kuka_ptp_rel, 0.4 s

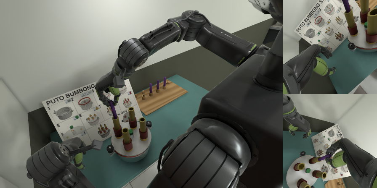R joints 110 -5 -91 93 74 -71 66, 402 192 1119, 5 -4 -100, 79 61 2, 7, tips 15 34 124, 24 56 126, 6 56 125, -10 42 59, -22 41 53. L joints 9 25 33 127 49 -112 -21, 369 369 972, 0 0 -100, -93 36 0, 41, tips 15 -19 124, 23 -75 125, 6 -75 125, -10 -40 66, -22 -39 60. Torso joints 459. Base. Camera 11 356 1470, 61 -49 -62, -66 -75 -6

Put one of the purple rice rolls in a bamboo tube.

R: PTP_REL {A1 -0.81, A2 0.00, A3 -0.73, A4 0.50, A5 -1.07, A6 0.44, A7 0.71}
R: GRIP(0.0)
L: GRIP(40.8)
